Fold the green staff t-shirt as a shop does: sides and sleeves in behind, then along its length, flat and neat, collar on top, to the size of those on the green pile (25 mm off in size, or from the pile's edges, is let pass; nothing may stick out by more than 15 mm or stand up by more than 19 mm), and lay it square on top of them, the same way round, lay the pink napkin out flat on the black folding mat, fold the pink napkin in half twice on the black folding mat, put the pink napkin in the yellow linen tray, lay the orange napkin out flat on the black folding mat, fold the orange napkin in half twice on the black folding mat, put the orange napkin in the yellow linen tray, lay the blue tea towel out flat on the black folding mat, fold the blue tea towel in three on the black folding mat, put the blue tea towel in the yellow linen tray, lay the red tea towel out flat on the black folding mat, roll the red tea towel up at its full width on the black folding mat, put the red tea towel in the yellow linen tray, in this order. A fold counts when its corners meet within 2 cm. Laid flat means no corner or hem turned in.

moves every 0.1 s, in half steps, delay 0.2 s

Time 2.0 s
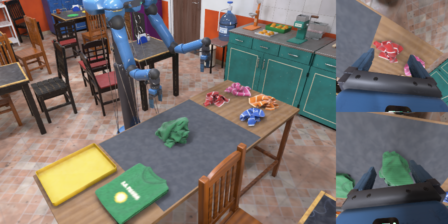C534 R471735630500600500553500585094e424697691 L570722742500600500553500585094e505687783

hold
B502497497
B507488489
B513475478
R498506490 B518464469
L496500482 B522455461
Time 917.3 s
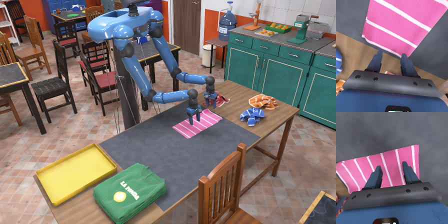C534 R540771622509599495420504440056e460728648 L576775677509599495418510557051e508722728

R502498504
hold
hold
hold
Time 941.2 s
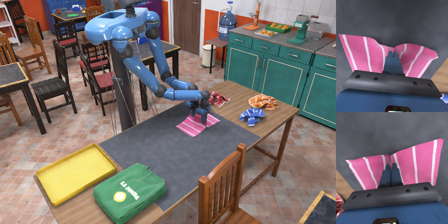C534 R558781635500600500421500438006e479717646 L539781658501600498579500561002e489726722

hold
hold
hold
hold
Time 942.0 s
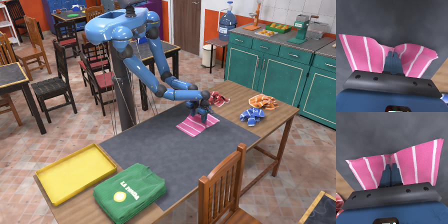C534 R558781635501600500421500438006e479717646 L539781658501600498579500561002e489726722

hold
hold
hold
hold
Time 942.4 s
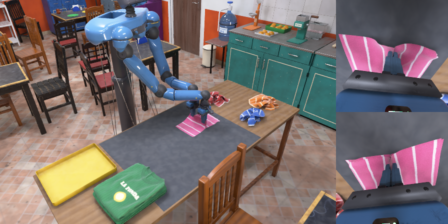C534 R558781635500600500421500438006e479717646 L539781658501600498579500561002e489726722

hold
hold
hold
hold
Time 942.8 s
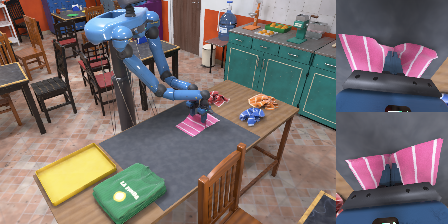C534 R558781635500600500421500438006e479717646 L539781658501600498579500561002e489726722

hold
hold
hold
hold
hold
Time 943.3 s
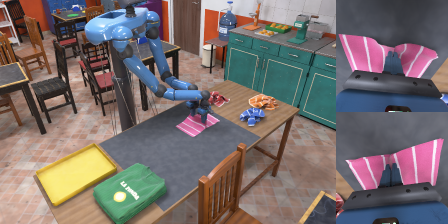C534 R558781635501600500421500438006e479717646 L539781658501600498579500561002e489726722

hold
hold
hold
hold
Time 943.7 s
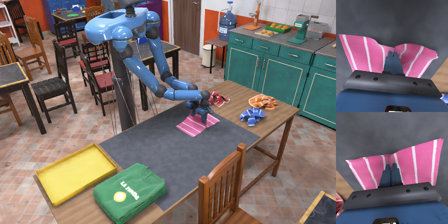C534 R558781635500600500421500438006e479717646 L539781658501600498579500561002e489726722

hold
hold
hold
hold
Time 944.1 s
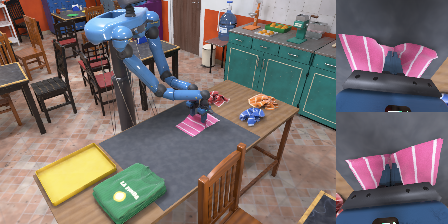C534 R558781635501600500421500438006e478717646 L539781658501600498579500561002e489726722

hold
hold
hold
hold
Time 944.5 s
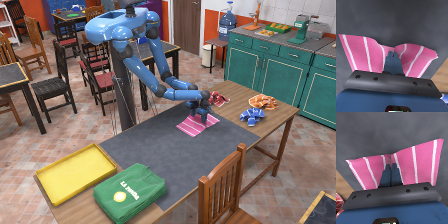C534 R558781635501600500421500438006e479717646 L539781658501600498579500561002e489726722

hold
hold
hold
hold
hold
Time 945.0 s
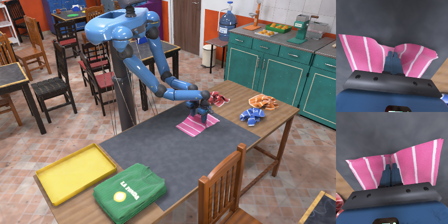C534 R558781635500600500421500438006e479717646 L539781658501600498579500561002e489726722

hold
hold
hold
hold
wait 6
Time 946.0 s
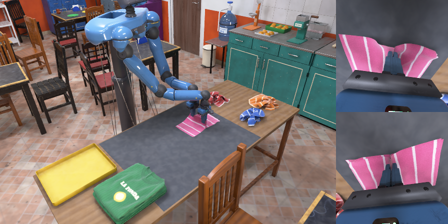C534 R558781635500600500421500438006e479717646 L539781658501600498579500561002e489726722

hold
hold
hold
hold
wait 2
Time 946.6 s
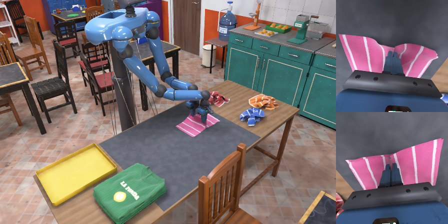C534 R558781635500600500421500438006e479717646 L539781658501600498579500561002e489726722

hold
hold
hold
hold
hold
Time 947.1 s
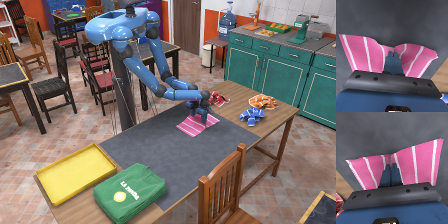C534 R558781635500600500421500438006e479717646 L539781658501600498579500561002e489726722

hold
hold
hold
hold
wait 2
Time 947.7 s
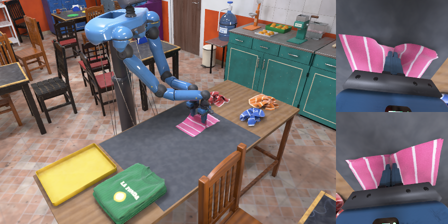C534 R558781635500600500421500438006e479717646 L539781658501600498579500561002e489726722

hold
hold
hold
hold
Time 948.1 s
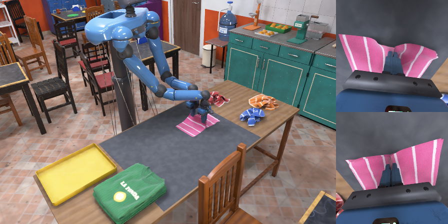C534 R558781635500600500421500438006e479717646 L539781658501600498579500561002e489726722

hold
hold
R498472498504508498500 L504474502502506498500
R496442494506514494500 L508446502504512494500
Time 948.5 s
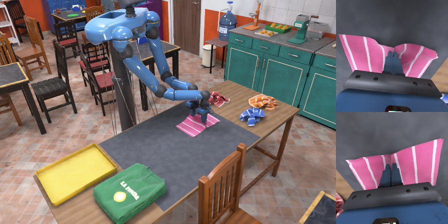C534 R558781635501600500421500438006e479717646 L539781658501600498579500561002e489726722

R494424490504516492500 L510426502506516492500
R494418488504516494500 L512420502506518492500
R494428488506520492500 L516428502506520490500
R494444488506524490500 L518444502506524488500
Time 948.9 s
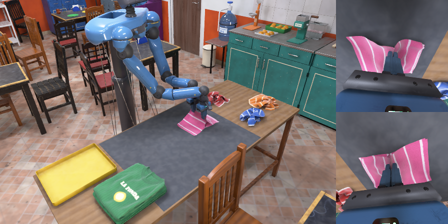C534 R557768634505600503416506446006e476719646 L541769658506600501584495553002e489726721

R494456490504526490500 L518456502506526488500
R494458492504526488500 L520458500504526488500
R492462492504526488500 L520462500504526488500
R494464492504526488500 L520464502504526488500
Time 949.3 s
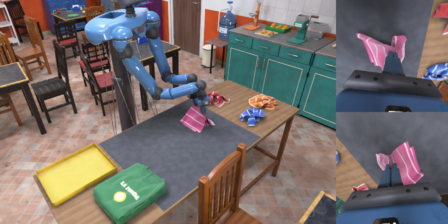C534 R556756631514599505408515463006e473721644 L545757659515599503592485537002e490724718

R496466492504526488500 L522468502504524488500
R498470494504526490500 L522472502504524488500
R498472496502526492500 L522474500502526490500
R496474498500528494500 L522476500500528494500
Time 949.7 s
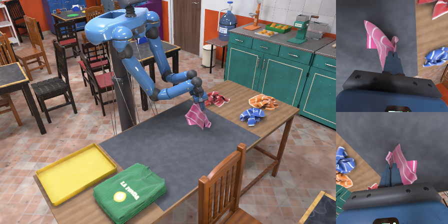C534 R555748629524597504405525482006e469723644 L549749659524597502595476518002e491723717

R492476502500528496500 L524476500500526496500
R492476504500526496500 L526474500500526496500
R492476504500526496500 L526476498500528496500
R492478504498526496500 L526478498500528494500
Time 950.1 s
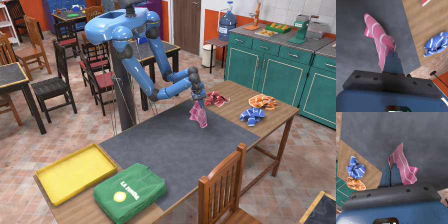C534 R553743629529596499404529503006e468724645 L555744659528596497596472498002e493723717

R492482506498526496500 L524482498498526494500
R492484504500528496500 L520484500498526496500
R494488502500528496500 L514488500500526496500
R496492502500524496500 L508492498500524494500
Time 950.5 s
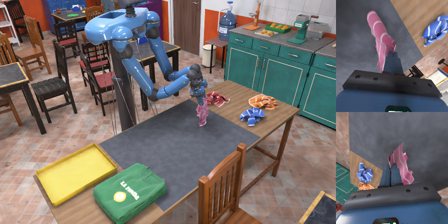C534 R552738630531595492408532522006e467725646 L560739659531595490592468478002e495722717

R498496500500514496500 L504498498500516496500
hold
L500500500
hold
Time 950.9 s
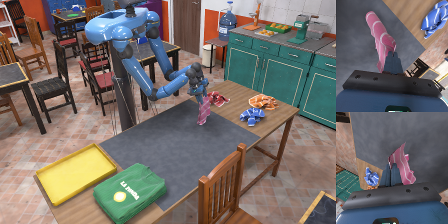C534 R551737630532594488413535535006e466725648 L562738658531594485587465465002e496722718

hold
hold
hold
hold
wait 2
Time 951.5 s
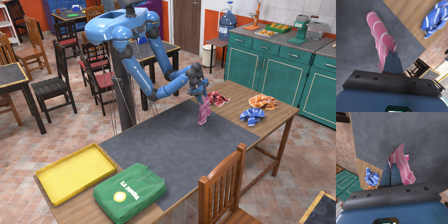C534 R551737630532594488413535535006e466725648 L562738658531594486587465465002e496722718

hold
hold
hold
hold
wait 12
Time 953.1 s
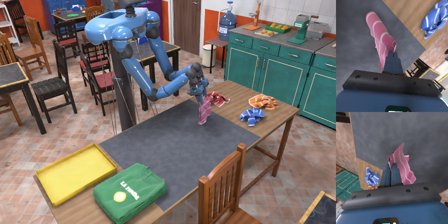C534 R551737630532594488413535535006e466725648 L562738658531594486587465465002e496722718

hold
hold
hold
hold
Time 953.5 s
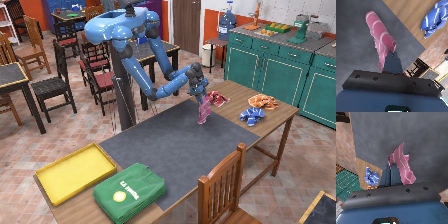C534 R551737630532594488413535535006e466725648 L562738658531594486587465465002e496722718

hold
hold
hold
hold
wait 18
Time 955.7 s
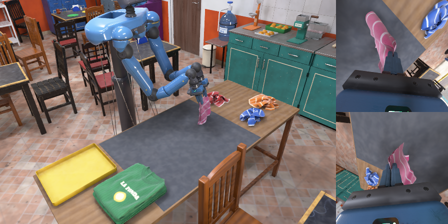C534 R551737630532594488413535535006e466725648 L562738658531594486587465465002e496722718

hold
hold
hold
hold
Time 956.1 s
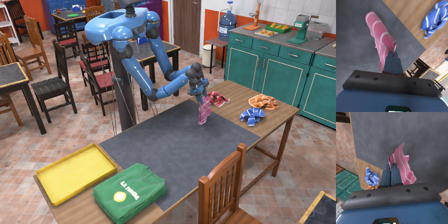C534 R551737630532594488413535535006e466725648 L562738658531594486587465465002e496722718

hold
hold
hold
hold
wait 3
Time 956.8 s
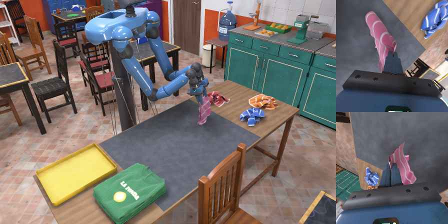C534 R551737630532594488413535535006e466725648 L562738658531594486587465465002e496722718

hold
hold
hold
hold
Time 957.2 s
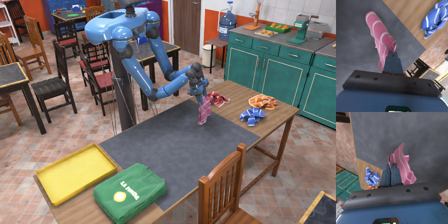C534 R551737630532594488413535535006e466725648 L562738658531594486587465465002e496722718

hold
hold
hold
hold
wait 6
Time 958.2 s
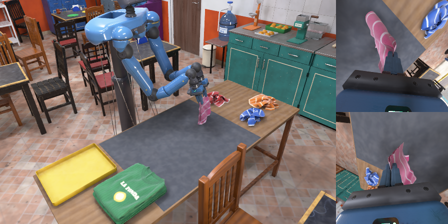C534 R551737630532594488413535535006e466725648 L562738658531594486587465465002e496722718

hold
hold
hold
hold
R490508504 L488508504
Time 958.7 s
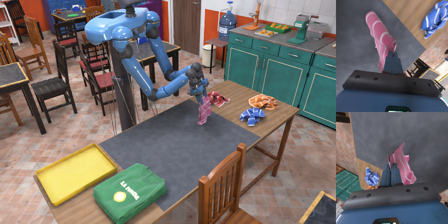C534 R551737630532594488413535535006e466725648 L562738658531594486587465465002e496722718

R478520510498502498500 L478518508
R468530513 L468526511498500498500
R462534513498500498500 L460532513
R460536515 L460536515498500496500
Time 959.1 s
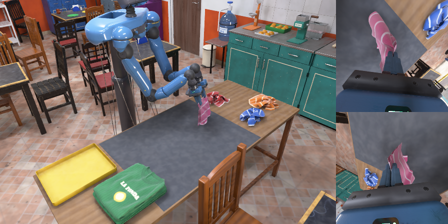C534 R548740631533593487413536535006e463727649 L559741659532594485587465465002e494723720

R462536517500500496500 L464534515
R464536515 L464536513500500498500
R464536515498500498500 L462538513500500498500
R464538515498500498500 L462538515498500496500
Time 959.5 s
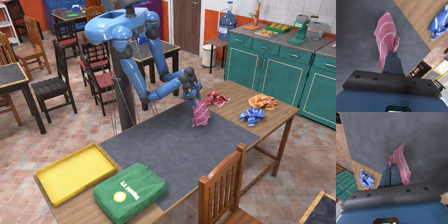C534 R540748635535593486414538535006e451732651 L551749663534593484586463466002e486729727

R464538515498500496500 L464534515
R462538515 L462536515498500498500
R462538515500500496500 L462538515498502496500
R464540513500500496500 L464540513
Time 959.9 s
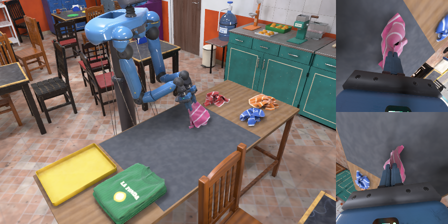C534 R532756638537592485415540534006e439735653 L542757666536592483585461466002e478733734

R464540513498500496500 L464540513500500496500
R464538513 L464540513
R464538513500500496500 L466540513498500498500
R466538513500498496500 L464540513498500498500
